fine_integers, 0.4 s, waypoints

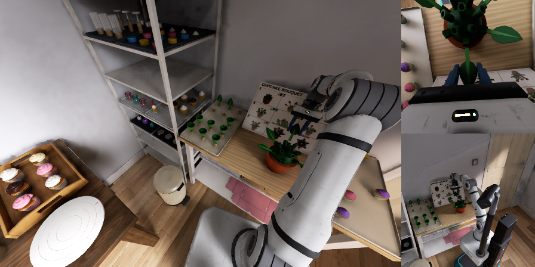R 597 -105 156, -36 10 -93, 27 96 0, 41. Base. Camera -2 178 641, 64 23 -74, 34 -94 0
59668,-10544,15646,-3723,-27351,-733,4065,0,0,0

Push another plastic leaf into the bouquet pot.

59422,-10588,15448,-3733,-27354,-724,3066,6,0,0
